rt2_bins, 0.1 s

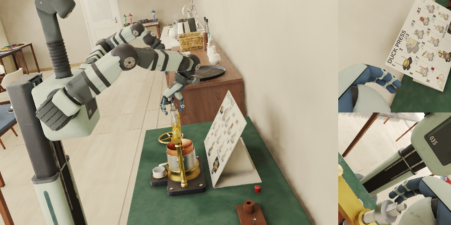R 453 3 310, -1 0 -100, -99 -11 1, 50, tips 13 8 104, 20 70 105, 5 71 105, -9 34 55. L 454 372 379, 0 0 -100, -91 42 0, 44, tips 13 -11 105, 20 -67 105, 6 -68 105, -8 -34 56. Base. Camera 517 -1233 759, -6 94 -34, 99 1 -15

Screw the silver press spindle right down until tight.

0 128 128 128 128 128 128 98 128 128 128 128 128 128 128 128 128 128 128 128 128 128 128 128 128 128 117 128 128 128 128 128 128 128 128 128 128 128 128 128 128 128
